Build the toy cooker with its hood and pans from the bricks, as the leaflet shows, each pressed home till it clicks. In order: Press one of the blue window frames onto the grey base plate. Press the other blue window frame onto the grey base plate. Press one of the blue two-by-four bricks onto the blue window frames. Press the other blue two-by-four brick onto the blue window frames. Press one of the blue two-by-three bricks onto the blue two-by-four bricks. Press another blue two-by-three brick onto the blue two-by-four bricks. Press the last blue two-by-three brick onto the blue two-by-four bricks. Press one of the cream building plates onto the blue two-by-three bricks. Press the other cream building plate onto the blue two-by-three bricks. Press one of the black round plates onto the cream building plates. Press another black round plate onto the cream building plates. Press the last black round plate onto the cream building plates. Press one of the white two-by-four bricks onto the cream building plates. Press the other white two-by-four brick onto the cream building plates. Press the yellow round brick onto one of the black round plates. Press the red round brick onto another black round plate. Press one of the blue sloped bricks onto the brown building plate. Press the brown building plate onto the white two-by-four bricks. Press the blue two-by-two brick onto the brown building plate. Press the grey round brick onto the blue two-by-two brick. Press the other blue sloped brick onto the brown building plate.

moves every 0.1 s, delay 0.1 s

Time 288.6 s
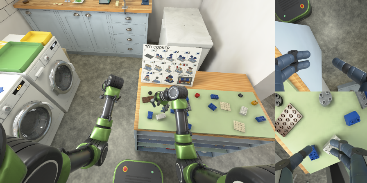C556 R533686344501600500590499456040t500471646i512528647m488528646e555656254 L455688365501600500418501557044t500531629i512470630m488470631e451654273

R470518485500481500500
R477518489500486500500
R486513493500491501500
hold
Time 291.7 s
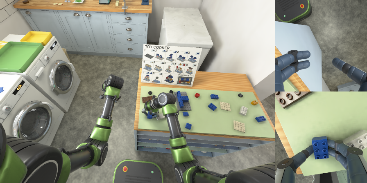C556 R521699338501600499598499482024t500479646i512519648m488521647e554657251 L455688365501600500418501557044t500531629i512470630m488470631e451654273

Rt500501499i500495499
Rt500503499m500498499
Rt500508497i500493497m500495498
Rt500512497i500491497m500493498
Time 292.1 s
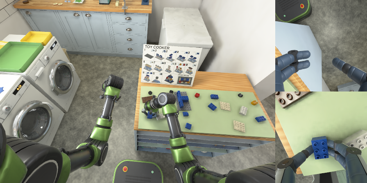C556 R521699338501600499598499482024t500478646i512518648m488520647e554657251 L455688365501600500418501557044t500531629i512470630m488470631e451654273

hold
R500500499
R500499498t500509497
R500496498
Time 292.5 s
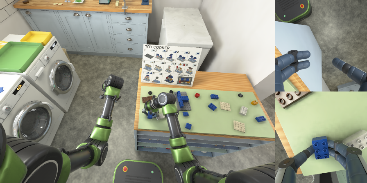C556 R521699338501600499598499482021t500480646i512518647m488519647e554657251 L455688365501600500418501557044t500531629i512470630m488470631e451654273

R500493499
hold
hold
R500498499
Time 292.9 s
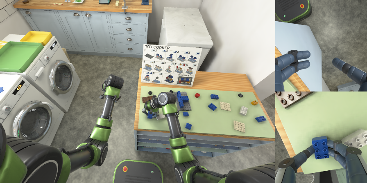C556 R521697337501600499598499482020t500480646i512517647m488519647e554657251 L455688365501600500418501557044t500531629i512470630m488470631e451654273

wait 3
R500497499 L500497499
R500491499e500491501 L500491499e500491501
R500482499e500482501 L500482499e500482501
R500473499e500475501 L500472499e500474502
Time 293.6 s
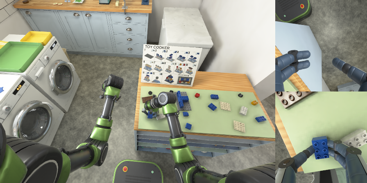C556 R521697337501600499598499482020t500480646i512517647m488519647e554656251 L455687365501600500418501557044t500531629i512470630m488470631e451653273

R500467499e500473502 L500467499e501472502
R500468499e500473502 L500468499e500472502
R500470499e500473502 L500470499e500473502
R500473499e500473501 L500473499e500473501
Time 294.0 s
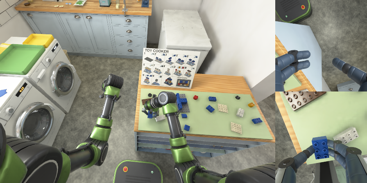C556 R521696338501600499598499482020t500480646i512517647m488519647e554656251 L455686365501600500418501557044t500531629i512470630m488470631e451653274

R500477499e500473500 L500477499e500473500
R500485499 L500485499
hold
hold
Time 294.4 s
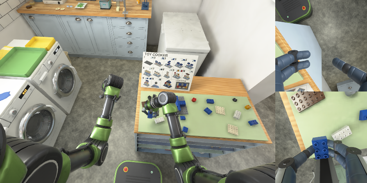C556 R521696337501600499598499482020t500480646i512517647m488519647e554657251 L455687365501600500418501557044t500531629i512470630m488470631e451654273

hold
hold
B500494500
B500483500
B500470500
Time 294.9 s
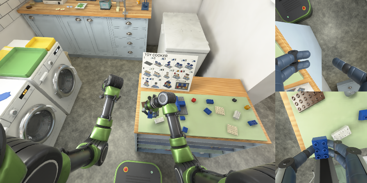C556 R522696337502600499598498482020t500480646i512517647m488519647e557657251 L456687365501600500418501557044t500531629i512470630m488470631e454654273

B500459500
B500449499
B500443499
B500440500
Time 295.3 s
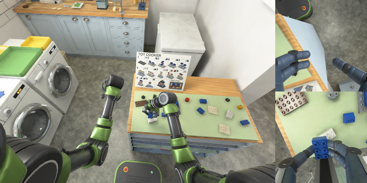C556 R522696337501600499598499482020t500480646i512517647m488519647e558657250 L456687365501600500418501557044t500531629i512470630m488470631e456654273

B500442500
B500446500
B500454499
B500464499
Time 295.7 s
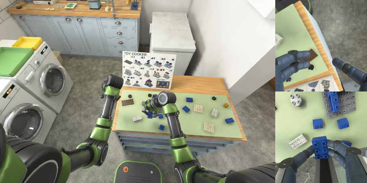C556 R521697338501600499598499482020t500480646i512517647m488519647e552657251 L454687365500600500418500557044t500531629i512470630m488470631e450654273

B500477500
B500489500
hold
hold
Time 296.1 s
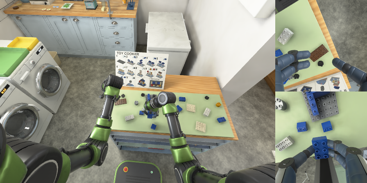C556 R520697338501600499598499482020t500480646i512517647m488519647e551657251 L454687365500600500418500557044t500531629i512470630m488470631e449654273

hold
hold
hold
R509500505500499500500
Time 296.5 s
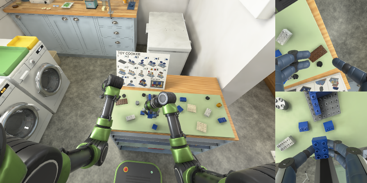C556 R522696337501600499598499482020t500480646i512517647m488519647e555657251 L456687365501600500418501557044t500531629i512470630m488470631e452654273

R513502512500497500500
R519506523500495500500
R524511531501494500500
R526514535501493500500
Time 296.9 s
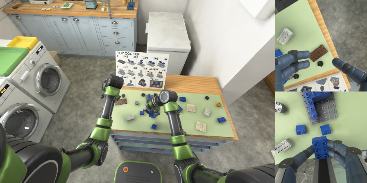C556 R526698343501600499599499485020t500480646i512517647m488519647e554656257 L455687365501600500418501557044t500531629i512470630m488470631e451654273

R528516536501493500500
R528521534501493499500
R527525531501494499500
R521525523501495499500
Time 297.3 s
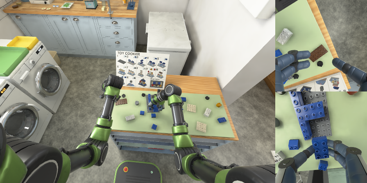C556 R535704354501600500600499493020t500480646i512517647m488519647e555653268 L455687365501600500418501557044t500531629i512470630m488470631e451654273

R515521516
R508513508
hold
hold
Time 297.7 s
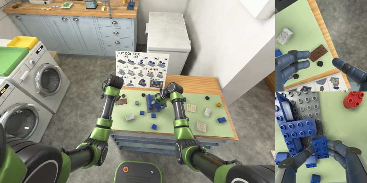C556 R540711360502600500600498497020t500480646i512517647m488519647e556651273 L455687365501600500418501557044t500531629i512470630m488470631e451654273

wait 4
R499499499
hold
R499499499
hold
hold
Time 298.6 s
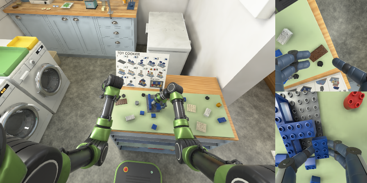C556 R540711360502600501600498497020t500480646i512517647m488519647e556651273 L455687365501600500418501557044t500531629i512470630m488470631e451654273

R496503503500499500500
R493506505
R493507506
R494505504
R496503503500500500500
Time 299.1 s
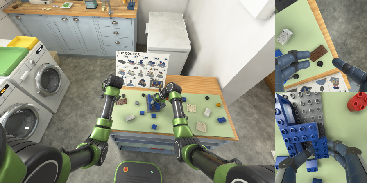C556 R538713362502600500600498498020t500480646i512517647m488519647e555650275 L455687365501600500418501557044t500531629i512470630m488470631e451654273

hold
hold
hold
R499499500
R499500500t500506498i500494498m500495498
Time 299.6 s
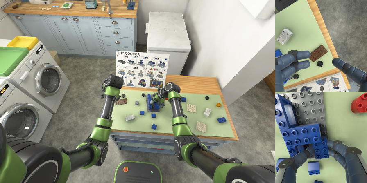C556 R537714363502600500600498498020t500481646i512517647m488519647e555650276 L455687365501600500418501557044t500531629i512470630m488470631e451654273

Rt500502499i500498499m500498499
Rt500499500i500501500m500501500
Rt500498500i500502500m500502500
Rt500498500i500504500m500503500
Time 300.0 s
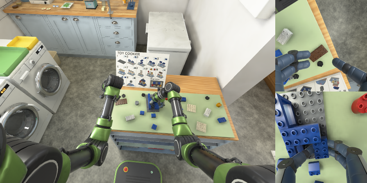C556 R537714363502600500600498498025t500478646i512520647m488521647e555650276 L455687365501600500418501557044t500531629i512470630m488470631e451654273

Rt500496500i500505500m500504500
Ri500504499
hold
hold
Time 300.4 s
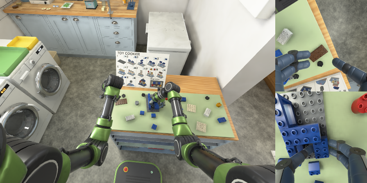C556 R537714363502600500600498498033t500474646i512524647m488525647e555650276 L455687365501600500418501557044t500531629i512470630m488470631e451654273

hold
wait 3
R500496498
R500491498
R499483498
